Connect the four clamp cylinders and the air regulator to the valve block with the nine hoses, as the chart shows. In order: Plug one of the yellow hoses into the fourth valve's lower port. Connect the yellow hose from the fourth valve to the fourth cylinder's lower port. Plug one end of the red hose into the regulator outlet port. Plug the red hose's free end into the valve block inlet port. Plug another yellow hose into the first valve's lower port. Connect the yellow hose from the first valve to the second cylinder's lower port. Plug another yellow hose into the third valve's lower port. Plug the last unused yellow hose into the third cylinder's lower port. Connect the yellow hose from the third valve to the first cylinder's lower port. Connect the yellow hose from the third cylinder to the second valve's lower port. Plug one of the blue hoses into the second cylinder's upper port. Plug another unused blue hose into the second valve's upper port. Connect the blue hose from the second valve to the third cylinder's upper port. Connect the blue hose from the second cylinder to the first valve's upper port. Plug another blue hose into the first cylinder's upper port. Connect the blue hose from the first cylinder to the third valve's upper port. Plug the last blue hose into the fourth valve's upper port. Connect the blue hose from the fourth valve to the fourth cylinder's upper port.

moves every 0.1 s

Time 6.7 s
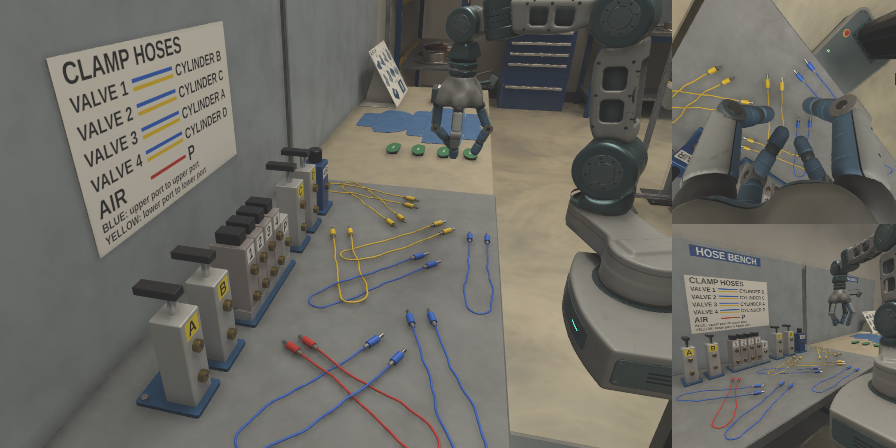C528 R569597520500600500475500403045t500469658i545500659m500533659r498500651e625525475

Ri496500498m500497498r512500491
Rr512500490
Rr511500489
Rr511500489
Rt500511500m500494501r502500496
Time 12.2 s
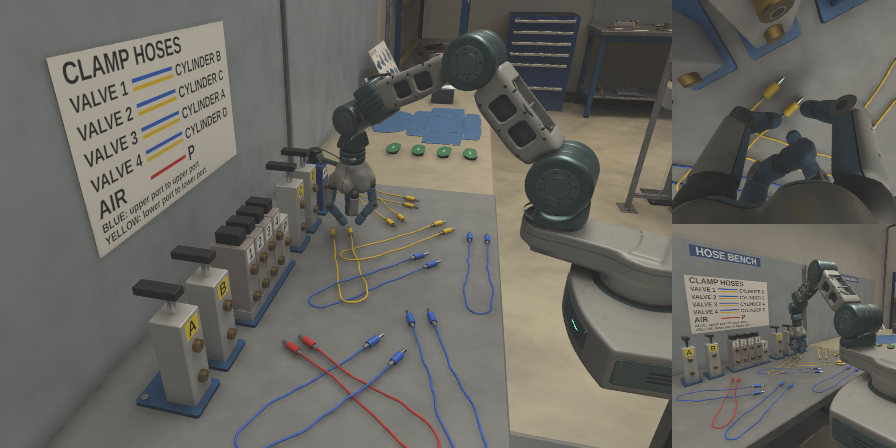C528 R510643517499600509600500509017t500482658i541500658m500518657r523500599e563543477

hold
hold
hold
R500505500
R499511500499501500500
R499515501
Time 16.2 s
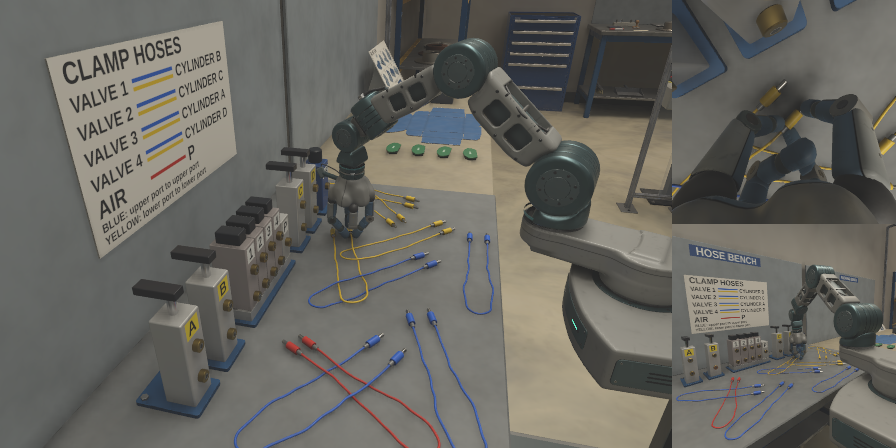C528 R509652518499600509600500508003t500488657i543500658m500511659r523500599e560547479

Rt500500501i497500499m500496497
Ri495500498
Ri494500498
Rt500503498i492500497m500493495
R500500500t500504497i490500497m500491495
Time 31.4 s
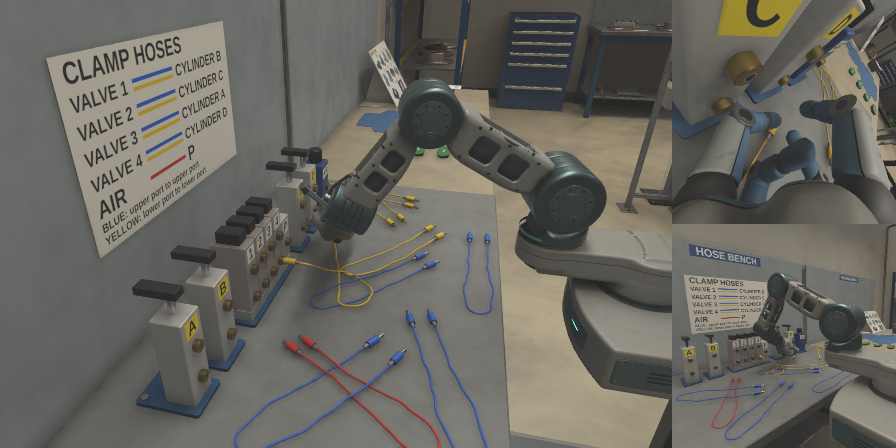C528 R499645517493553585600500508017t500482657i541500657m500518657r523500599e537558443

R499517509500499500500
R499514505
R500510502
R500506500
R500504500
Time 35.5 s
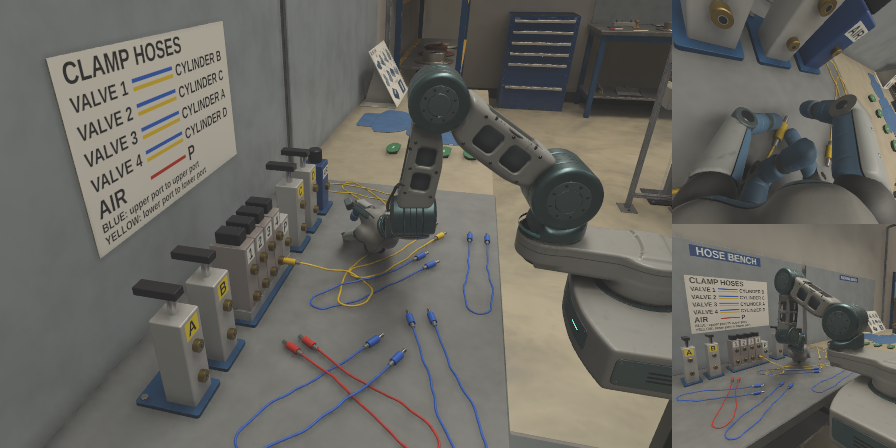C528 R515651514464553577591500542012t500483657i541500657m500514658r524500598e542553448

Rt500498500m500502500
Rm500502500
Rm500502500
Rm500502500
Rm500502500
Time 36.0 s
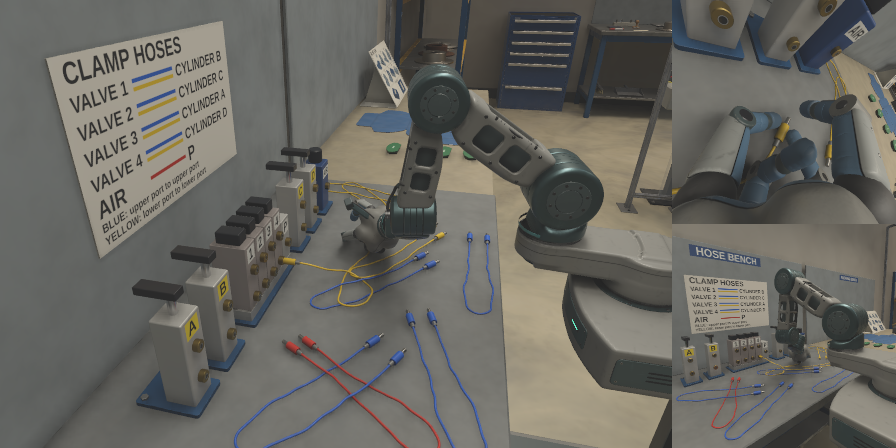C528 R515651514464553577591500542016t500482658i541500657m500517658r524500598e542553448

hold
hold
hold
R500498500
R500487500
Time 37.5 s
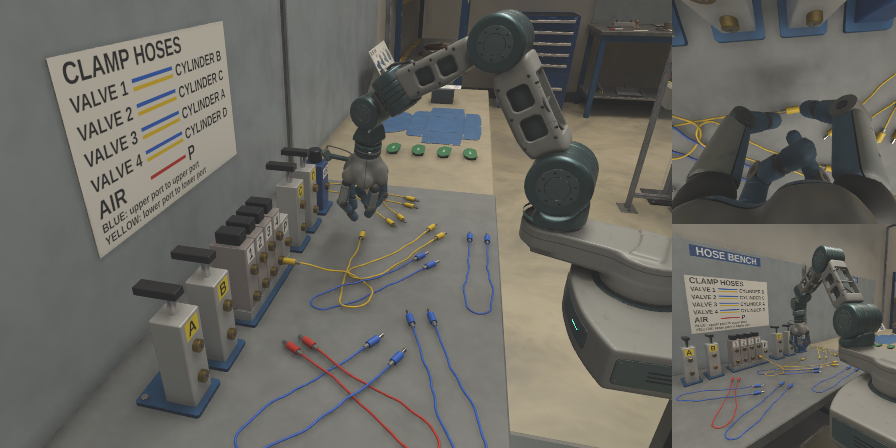C528 R516637512495599511591500542017t500482658i541500657m500518658r523500599e572534470

R500523500
R500516501
hold
R500502500
hold
hold
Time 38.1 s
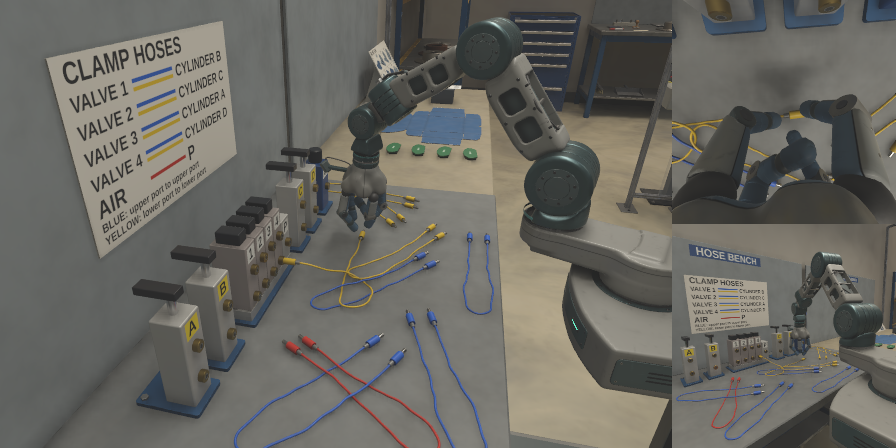C528 R516643512496600508590500543017t500482658i541500657m500518658r523500599e568537474

R500500500500508499500
R500500501499517499500
R499500502499527500500
R499500503500533500500
R498500503501532500500
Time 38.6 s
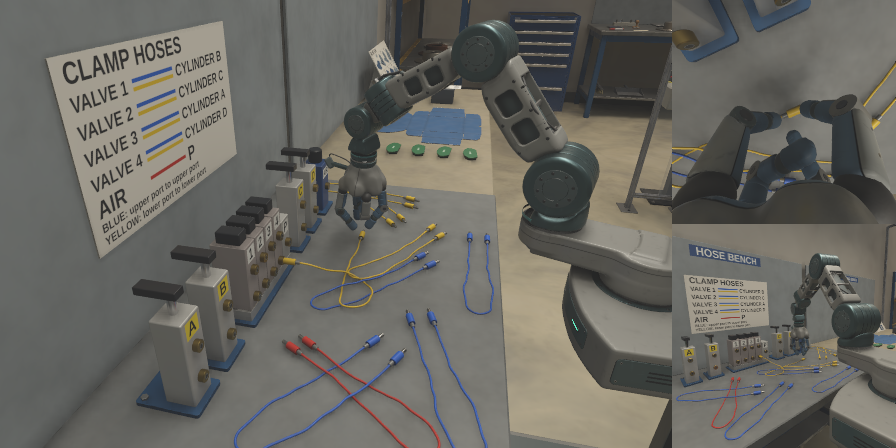C528 R515643513499600508600500508017t500482658i541500657m500518658r523500599e566539474

R499500502501526499500
R499500502500518500500
R500500501500511500500
R500500501500506500500
hold
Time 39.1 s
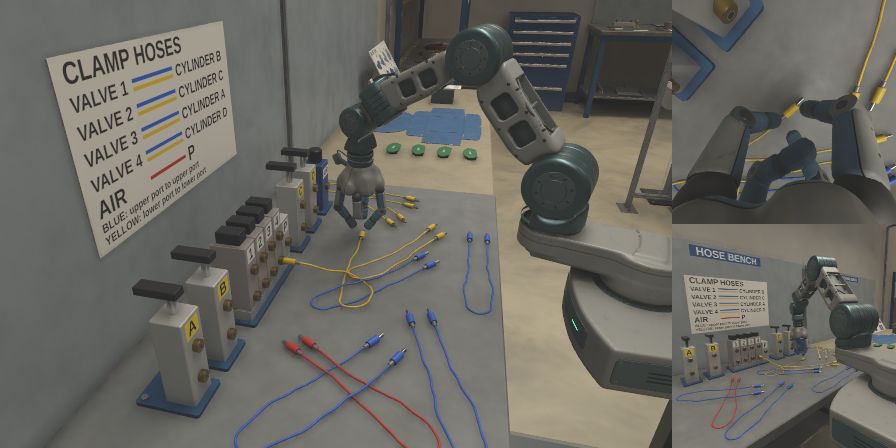C528 R515643513502600508597500478017t500482658i541500657m500518658r523500599e564540473

hold
hold
R500505500
R500511500501500500500
R501516500
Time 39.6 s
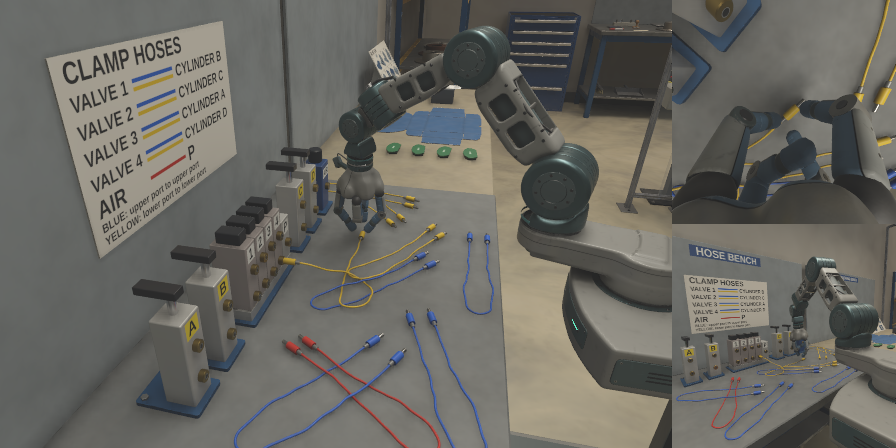C528 R515646513502600508597500477017t500482658i541500657m500518658r523500599e563541474

R500517500
R500514500
R500509500
R501505499
R500503500
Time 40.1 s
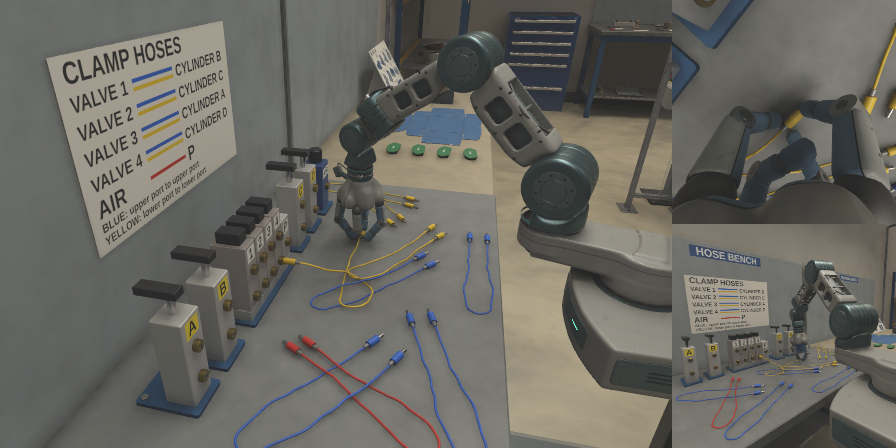C528 R515652513502600509597500477017t500482658i541500657m500518658r523500599e561543475

R500502500500499500500
hold
Ri500500501
hold
Ri499500501
Rt500506500m500494500
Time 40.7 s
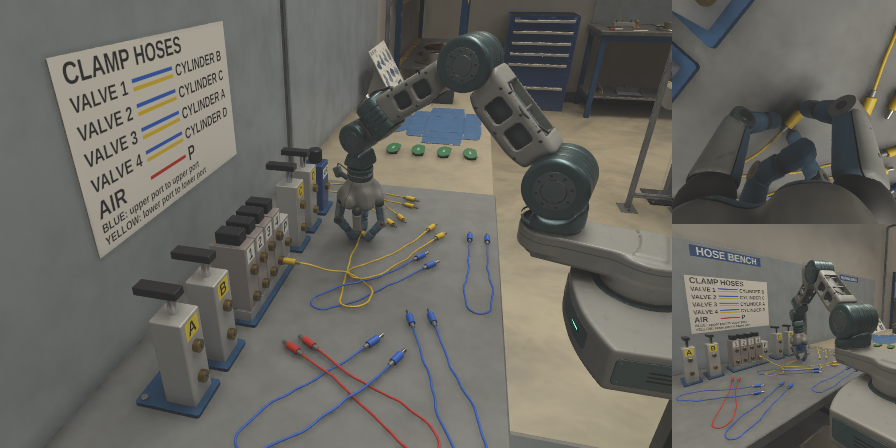C528 R515652514502600509598500478017t500482658i541500658m500518658r523500599e561543475

hold
Rt500505500m500494500
Ri500500499m500493499
Rt500502500m500492498
Rt500503499m500490496
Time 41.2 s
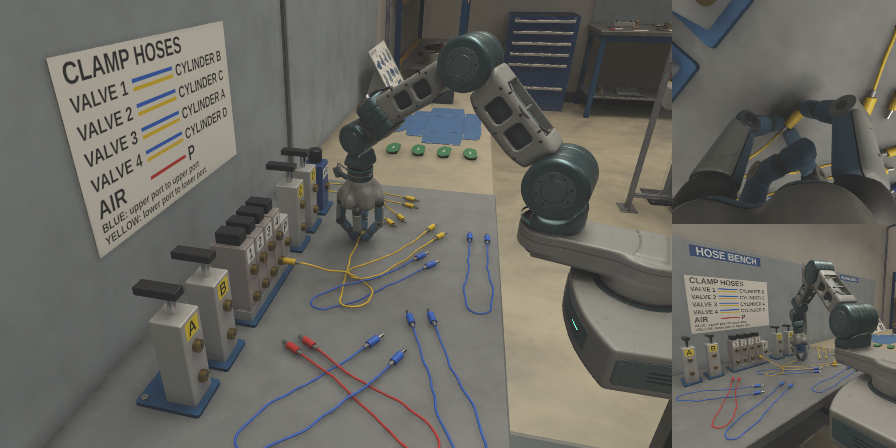C528 R515652513502600509598500478005t500487658i541500657m500511658r523500599e561543475

Rt500504498i500500499m500488494
Rt500505497m500487493
Rt500507496i499500500
Rt500508495i499500501
hold
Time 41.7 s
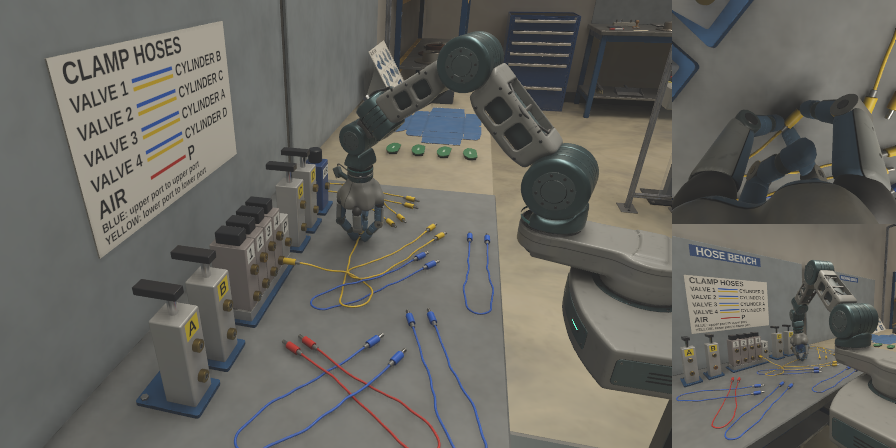C528 R515652513502600509598500478003t500487658i541500657m500510658r523500599e561543475

hold
R499500500t500502500m500496497
R499499500
R500496500t500504500m500495496
R500492500t500506499m500492495
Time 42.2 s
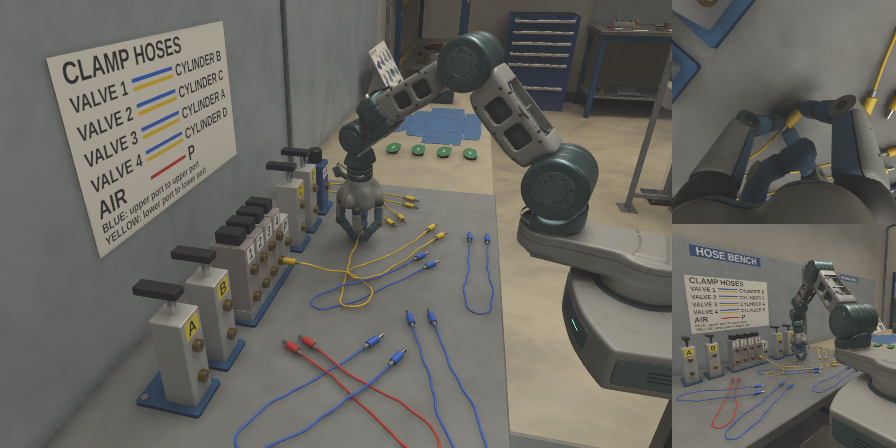C528 R515651513502600509598500478004t500487659i541500658m500510657r523500599e561543475

R500480500t500507498m500490494
R500470500t500508496m500488493
R500471500e512489496
R500479500
R500489501t500501498m500495499
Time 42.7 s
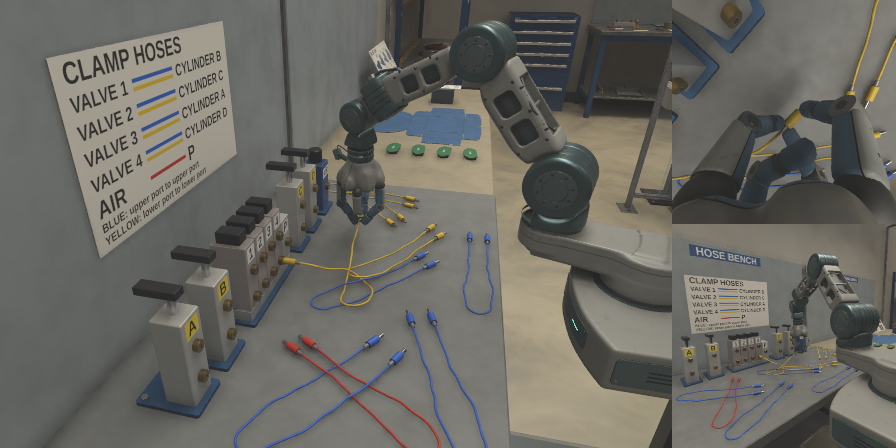C528 R515639513502600509598500478003t500488659i541500658m500510657r523500599e565538472

R500496500t500501496m500493498
Rm500491498
Rt500504496m500489496
R500500500t500507497m500489494
Rt500510498i494500500m500492495
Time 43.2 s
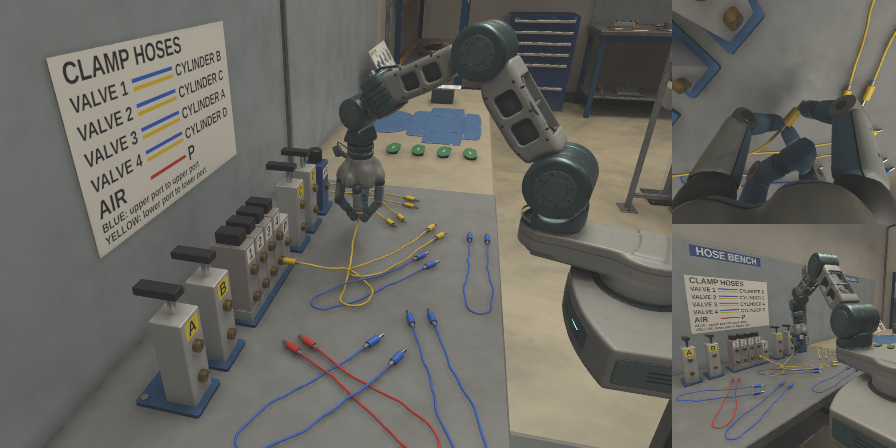C528 R515638513502600509598500478003t500485657i541500658m500508658r523500599e566538472

Rt500511499i494500502m500496497
Rt500510499i494500501m500497497
Rt500511497i494500501m500497497
Rt500509496i494500501m500494496
Rt500506495i494500501m500489494
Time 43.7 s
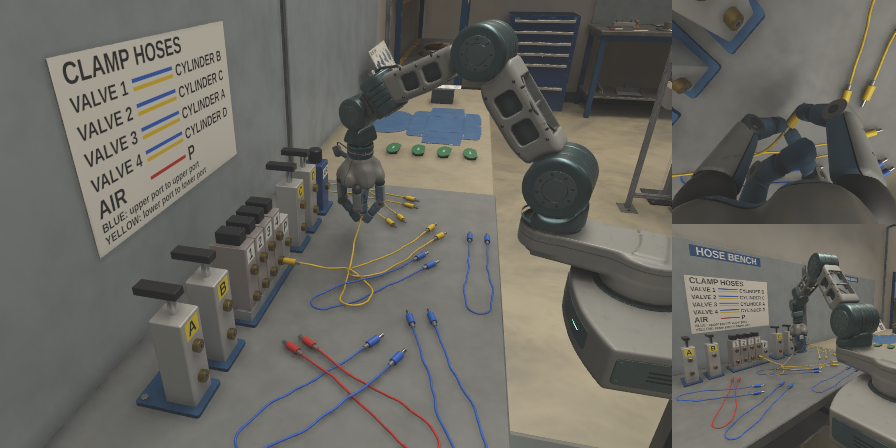C528 R515638513502600509598500478003t500492658i533500659m500515659r523500599e566538472

Rt500499497i492500500m500486493
hold
hold
hold
hold
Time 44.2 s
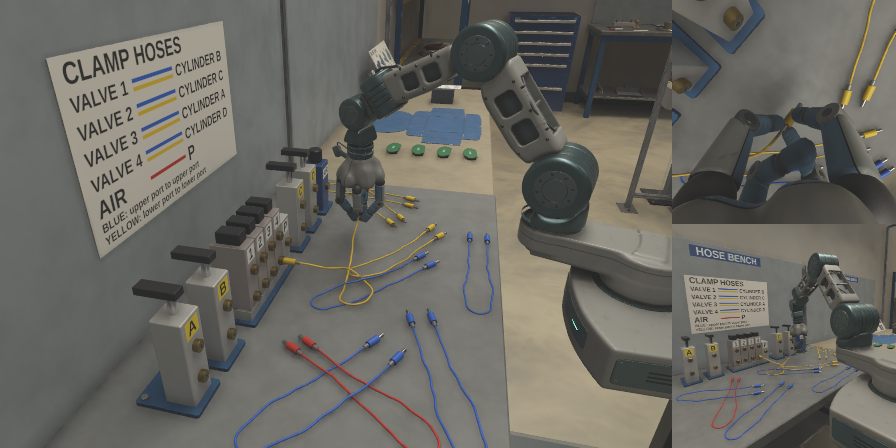C528 R515638513502600509598500478004t500487657i527500660m500510657r523500599e566538472

R501497502501494503500
R501495504501486507500
R502495507503476510500
R503497509506468513500
R503498509508464514500
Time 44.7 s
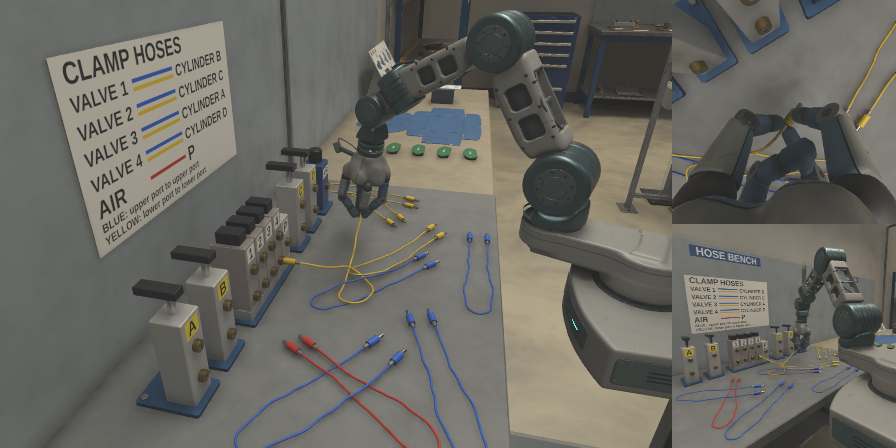C528 R515637516486598512599513510004t500487657i527500660m500510657r523500599e574533473

R503499509510464514500
R503500510513465513500
R503501510515466513500
R503501509517467513500
R503502510519468513500
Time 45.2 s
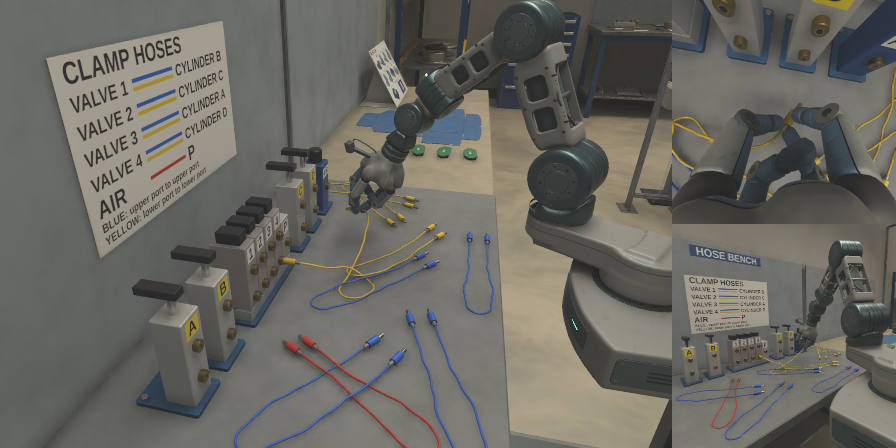C528 R516637521455588516567522570004t500487657i527500660m500510657r523500599e586530478

R500503511522469513500
R497505511523471512500
R488510511518478509500
R481513510512486506500
R479512508506493503500
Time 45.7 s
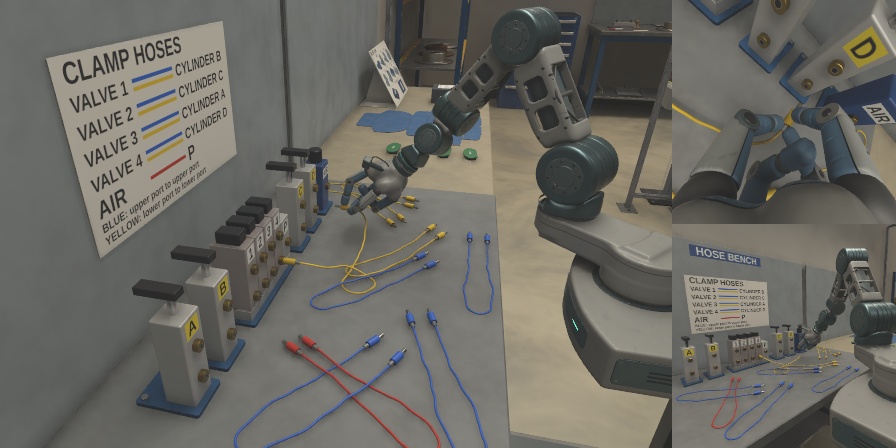C528 R511640527433572518527502596003t500487657i527500660m500510657r523500599e588535490

R484509505
R491504502
hold
hold
hold
hold
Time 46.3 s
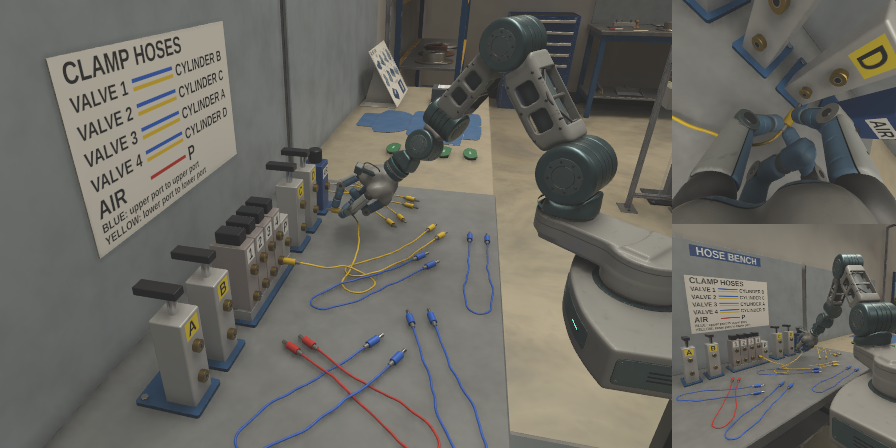C528 R507642528432571518525500597003t500487657i527500660m500510657r523500599e584538492

R495501502500499498500
R491501503499498495500
R491500503499498494500
R495499502499498496500
R498500501
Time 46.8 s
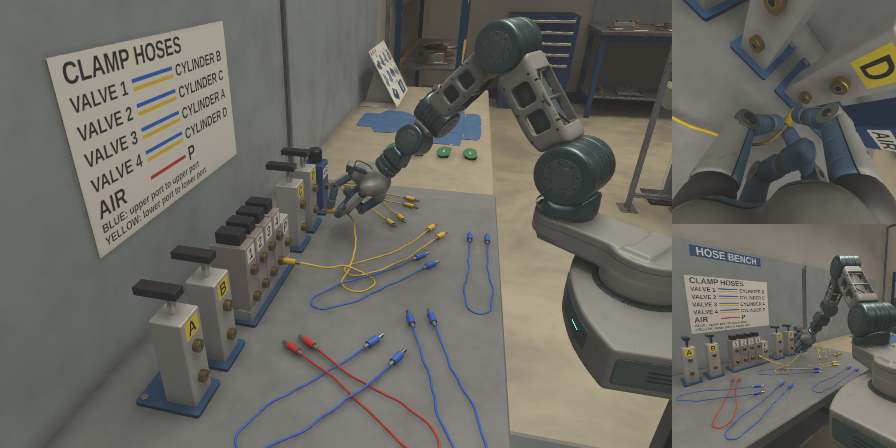C528 R503642529436575515522500597003t500487657i527500660m500509657r523500599e582539492

hold
hold
hold
R499499500
R497499501
